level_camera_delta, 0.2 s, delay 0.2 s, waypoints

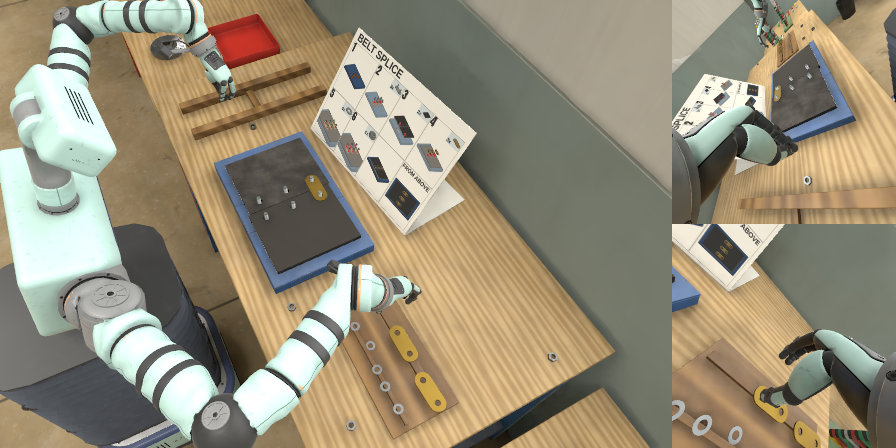R 116 934 433, 1 100 0, 90 -1 45, 48, tips 13 9 105, 17 69 105, 4 70 105. L -276 883 964, -1 100 0, -78 -1 63, 0, tips 11 -40 102, 18 -37 104, 3 -41 105. Base. Camera 1887, 0 83 55, 100 0 0

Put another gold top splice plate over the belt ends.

R530530450500505500500t500500500i500500500m500500500 L499500500500499500500t504493497i499504498m501505497 B500501500
